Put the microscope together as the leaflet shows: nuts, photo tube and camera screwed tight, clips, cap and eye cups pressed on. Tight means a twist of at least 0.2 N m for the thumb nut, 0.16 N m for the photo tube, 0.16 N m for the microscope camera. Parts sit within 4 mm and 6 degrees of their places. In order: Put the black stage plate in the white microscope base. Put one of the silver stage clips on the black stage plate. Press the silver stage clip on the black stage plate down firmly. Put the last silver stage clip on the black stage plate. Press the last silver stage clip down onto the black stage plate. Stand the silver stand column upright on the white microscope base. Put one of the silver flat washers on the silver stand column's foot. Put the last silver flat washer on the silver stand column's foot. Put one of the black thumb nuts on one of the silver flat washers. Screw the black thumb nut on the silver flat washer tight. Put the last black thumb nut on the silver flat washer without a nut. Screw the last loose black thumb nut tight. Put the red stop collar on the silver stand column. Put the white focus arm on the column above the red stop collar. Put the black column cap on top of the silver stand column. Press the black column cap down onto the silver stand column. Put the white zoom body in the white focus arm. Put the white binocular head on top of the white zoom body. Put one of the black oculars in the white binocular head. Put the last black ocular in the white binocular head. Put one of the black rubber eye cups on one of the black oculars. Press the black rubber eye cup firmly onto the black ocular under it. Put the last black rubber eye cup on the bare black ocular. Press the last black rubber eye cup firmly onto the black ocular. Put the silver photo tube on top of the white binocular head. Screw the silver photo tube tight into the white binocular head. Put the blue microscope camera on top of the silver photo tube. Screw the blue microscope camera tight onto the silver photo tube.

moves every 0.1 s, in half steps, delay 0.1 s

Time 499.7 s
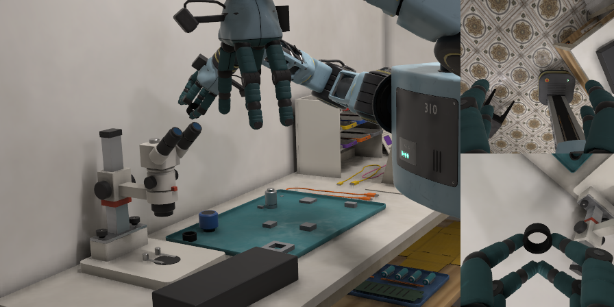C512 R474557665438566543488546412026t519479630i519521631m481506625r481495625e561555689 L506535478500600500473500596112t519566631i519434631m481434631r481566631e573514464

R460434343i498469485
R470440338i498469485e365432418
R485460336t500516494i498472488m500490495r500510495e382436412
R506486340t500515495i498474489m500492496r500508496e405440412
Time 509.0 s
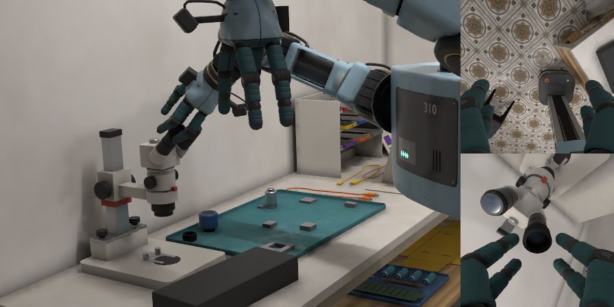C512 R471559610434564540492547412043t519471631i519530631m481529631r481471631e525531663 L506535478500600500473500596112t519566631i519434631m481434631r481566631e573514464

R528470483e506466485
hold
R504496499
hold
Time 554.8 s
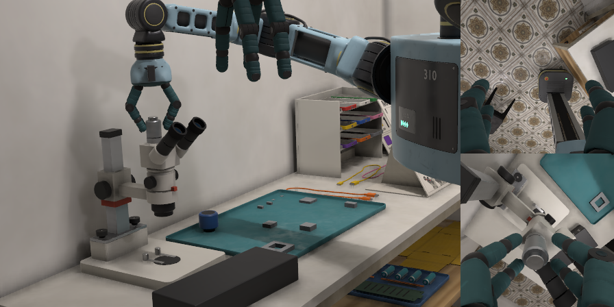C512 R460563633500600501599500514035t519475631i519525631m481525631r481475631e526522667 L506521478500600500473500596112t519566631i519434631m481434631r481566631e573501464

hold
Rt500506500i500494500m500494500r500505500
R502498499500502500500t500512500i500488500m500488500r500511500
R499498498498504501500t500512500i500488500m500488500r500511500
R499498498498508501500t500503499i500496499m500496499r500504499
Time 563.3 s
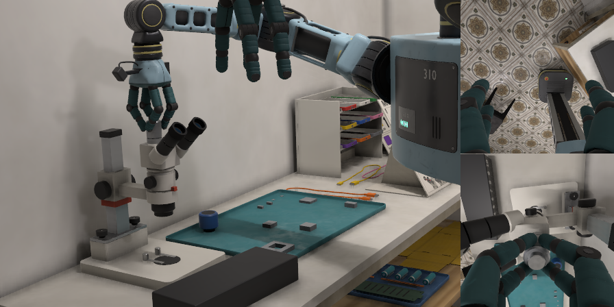C512 R459563633501600499431501572001t520492629i519509629m481510630r481489630e527519666 L506521478500600500473500596112t519566631i519434631m481434631r481566631e573501464

R504500499501648502500t499503499i500493497m500492497r500509496
R504500499500648500500t499503499i500494498m500493497r500507497
R503500498500642500500t499502499i500495498m500494497r500506497e498492494
R502500499500602500500t499501500i500496499m500495498r500505498
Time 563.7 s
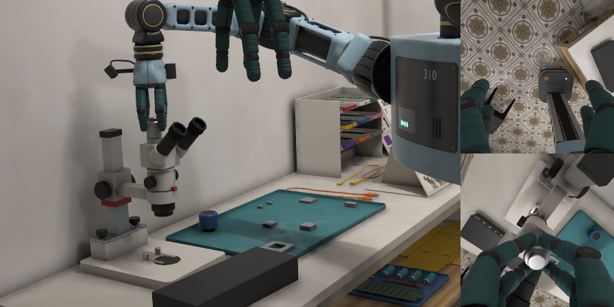C512 R459563633500600500510500600002t520492629i519510630m481511630r481489630e528518666 L506521478500600500473500596112t519566631i519434631m481434631r481566631e573501464

R502500499500556500500i500497499
Ri500496498m500494498
Ri500497499
hold
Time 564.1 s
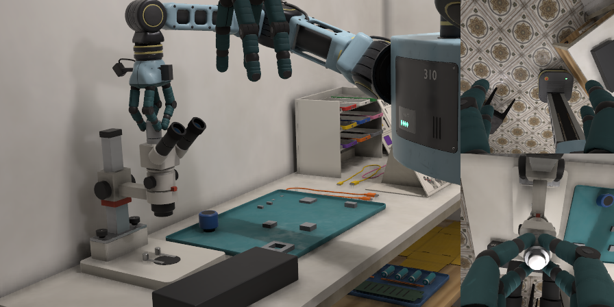C512 R459563633499600500551500586002t519490630i519509629m481512630r481490630e528517666 L506521478500600500473500596112t519566631i519434631m481434631r481566631e573501464

Ri500498499m500495498
R503500500500508500500t499502499r500503499
R503500500500518500500m500496499
R503500500500528500500i500499500
R503498500500532500500i500498499
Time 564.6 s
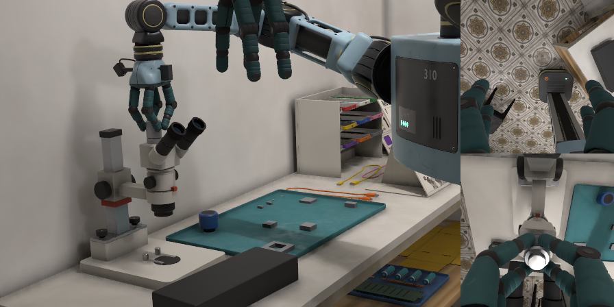C512 R459563633499600500554500584002t519490630i519509629m481512630r481490630e528517666 L506521478500600500473500596112t519566631i519434631m481434631r481566631e573501464

R503498500500528500500t499503499i500497499m500494498r500504499
R503498500500520500500
hold
hold
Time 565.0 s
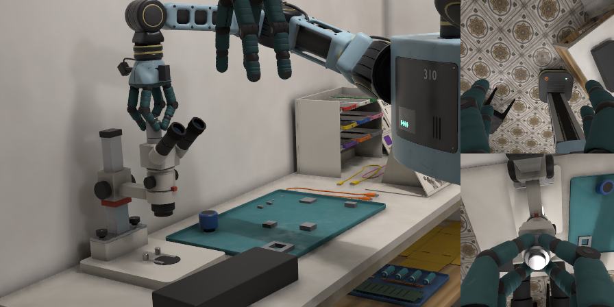C512 R459563633500600500566500575003t519490630i519509629m481512630r481491630e528517666 L506521478500600500473500596112t519566631i519434631m481434631r481566631e573501464

hold
Rt500502500i500498500m500495499r500502499
Ri500499500m500496499
Rt500498500i500503500m500500499r500498500
R502500499t499491501i500511501m500507500r500490501
Rt499486500i500516501m500512500r500485501
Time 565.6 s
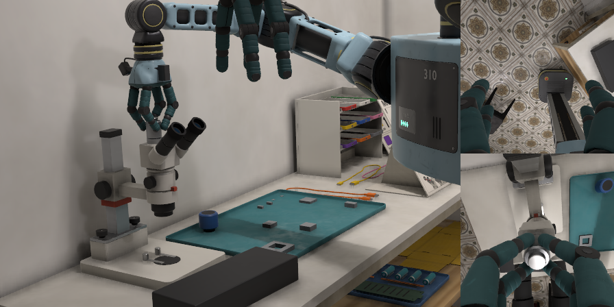C512 R459563633500600500567500574004t519489630i519509629m481512630r481490630e528517666 L506521478500600500473500596112t519566631i519434631m481434631r481566631e573501464

Rt499487501i500517502m500513501r500484502
Ri500512501
Rt500497500i500505500m500504500r500496500
Ri500501500m500501500
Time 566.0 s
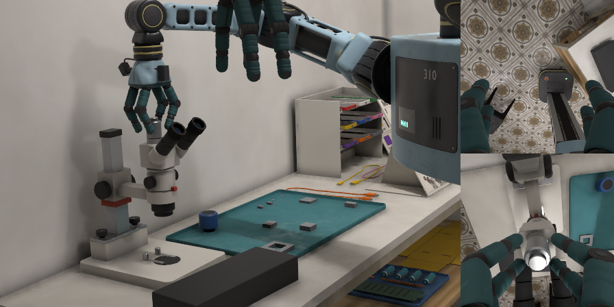C512 R459563633500600500568500574034t518475631i519525631m481525631r481475631e528517666 L506521478500600500473500596112t519566631i519434631m481434631r481566631e573501464

R503498500500496500500
R504496502500484500500
R504496502501464502500
R504496502501428502500e499498498
R503498500501394502500
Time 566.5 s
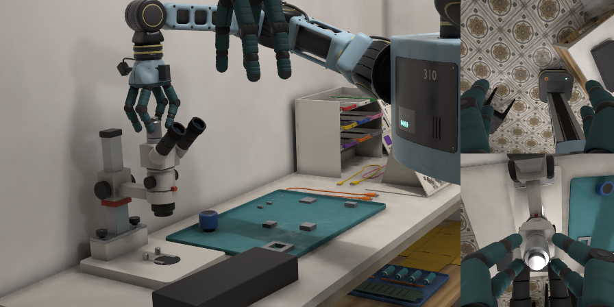C512 R459563633500600500562500579035t518475631i519525631m481525631r481475631e528517666 L506521478500600500473500596112t519566631i519434631m481434631r481566631e573501464

R504498499500370500500
R503500498500362500500e496506498
R503500498500358500500
R502498499500358500500
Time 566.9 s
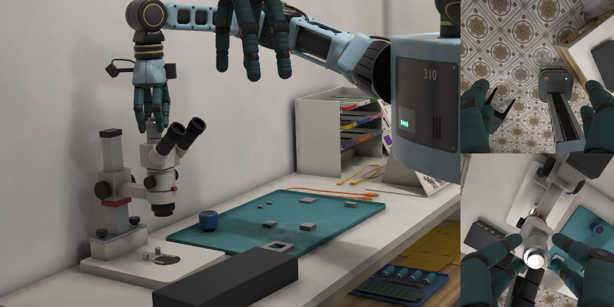C512 R459563633499600500500500600035t518475631i519525631m481525631r481475631e528518666 L506521478500600500473500596112t519566631i519434631m481434631r481566631e573500464

R503496500500358500500e496504498
R503498500500358500500
R503498500500356500500
R502500499500356500500e493504495
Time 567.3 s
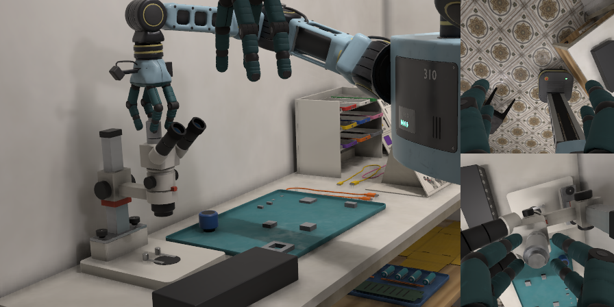C512 R459563633500600499427500568035t518475631i519525631m481525631r481475631e527519666 L506521478500600500473500596112t519566631i519434631m481434631r481566631e573500464

R502500499500356500500
R504498499500366500500
R504498499500404500500
R504498499500448500500
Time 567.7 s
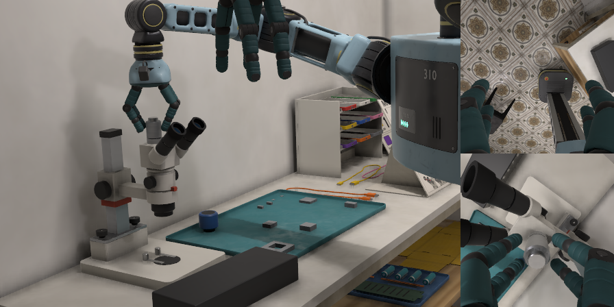C512 R458563633500600499400500493035t518475631i519525631m481525631r481475631e527520666 L506521478500600500473500596112t519566631i519434631m481434631r481566631e573501464

hold
hold
hold
hold
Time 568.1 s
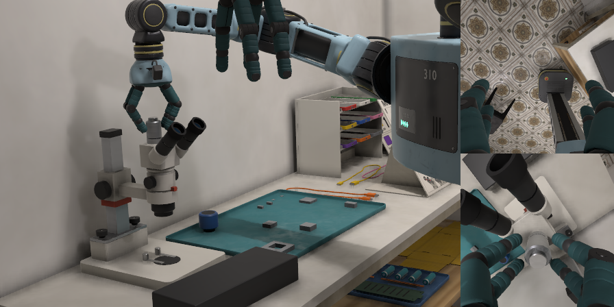C512 R459563633500600499405500470035t518475631i519525631m481525631r481475631e527520666 L506521478500600500473500596112t519566631i519434631m481434631r481566631e573501464

R502498499500502500500t500512500i500489500m500488500r500512500
R500498497500504500500
R500498497500506500500t500511500i500489500m500489500r500511500
R502498499500512500500t500507498i500490497m500490497r500511497
R503498500500522500500t500515493i500477489m500477489r500523489
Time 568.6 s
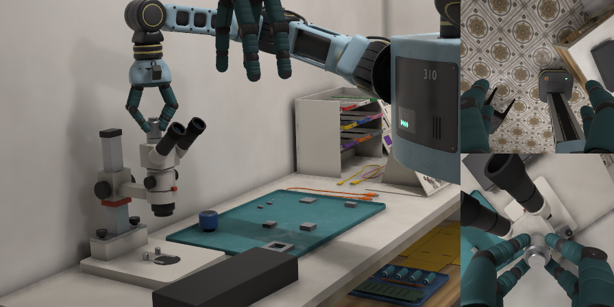C512 R458563632501600499404500472014t518486631i519516631m481515631r481485631e527520666 L506521478500600500473500596112t519566631i519434631m481434631r481566631e573501464

R503498500500536500500t500513494i500481491m500481490r500520490e499492496
R502498499500570500500i500484493m500483492r500516492
R502496499501604502500t500509497i500488495m500487495r500513494
R502496499501628502500t499506498i500491497m500490496r500510496e499494496
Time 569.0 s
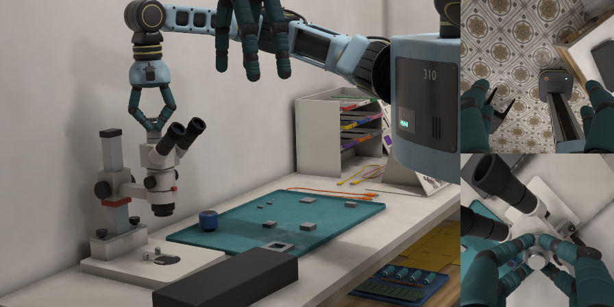C512 R458563633501600499400501491002t519490629i519508629m481509629r481491629e527520666 L506521478500600500473500596112t519566631i519434631m481434631r481566631e573501464

R504496499501638502500t499507497i500491496m500489495r500510495
R505496496500642500500t499510496m500490495e502490496
R505496496500644500500t499511496m500491496r500505497
R505494496500644500500i500492497
